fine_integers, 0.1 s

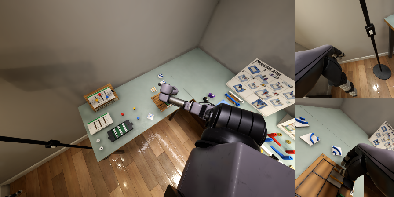R 268 -586 51, -1 1 -100, -40 -92 0, 10, tips 15 34 124, 22 59 125, 5 60 125, -12 41 58, -27 38 54. L 592 425 213, 0 0 -100, -100 0 0, 96, tips 15 12 123, 26 -105 124, 5 -106 125, -16 -106 122, -40 -102 103. Base. Camera 193 -55 881, 24 -40 -88, -86 -52 0
26834,-58600,5110,-30724,6382,168,1010,1475,3427,12405,2153,5921,12501,500,5952,12480,-1151,4057,5836,-2731,3836,5357,59220,42528,21288,22214,-22213,-4,9600,1502,1197,12309,2592,-10542,12444,500,-10618,12530,-1612,-10640,12166,-3973,-10204,10317,0,0,0

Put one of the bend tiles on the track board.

27141,-62984,6110,-30405,7996,72,998,1456,3404,12408,2125,5932,12500,500,5963,12479,-1162,4025,6431,-2732,3736,5857,59248,42467,21282,22223,-22210,1,9600,1500,1195,12310,2592,-10540,12445,500,-10616,12531,-1612,-10641,12165,-3973,-10203,10318,7,12,-1
